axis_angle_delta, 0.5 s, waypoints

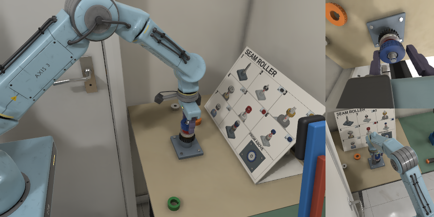R 629 148 110, 0 0 -100, -1 -100 0, 54. Base. Camera 384 -504 668, 20 78 -60, 97 -24 0

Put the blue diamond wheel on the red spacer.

position: 0.0 0.3 0.1; rotation: 0.86 -0.17 0.47 0.1; gripper: 6.0
base: 0.0 0.0 0.0
